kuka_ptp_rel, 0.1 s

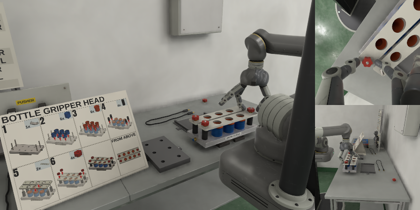R joints 110 73 111 130 -102 116 -46, 340 -228 133, 0 0 -100, 85 53 0, 40, tips 0 -33 176, 30 124 157, 0 30 178, -30 124 157. Torso joints 732. Base. Camera -268 625 524, 80 -48 -36, -53 -85 -4

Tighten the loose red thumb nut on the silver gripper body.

PTP_REL {A1 0.15, A2 -0.26, A3 -0.14, A4 -0.05, A5 0.31, A6 -0.36, A7 -7.94}
GRIP(39.6)
